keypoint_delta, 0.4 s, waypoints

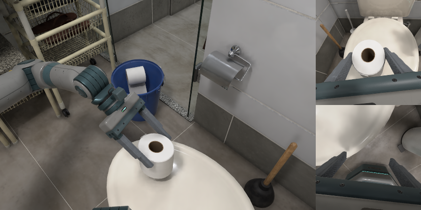R -77 688 113, 0 100 0, -1 0 -100, 128. L -6 625 378, 66 64 -39, -51 -1 -86, 90. Camera 1177, -1 75 66, 100 1 0

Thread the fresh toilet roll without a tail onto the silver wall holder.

R500500500500500500500500500 L493482572535452491503492493
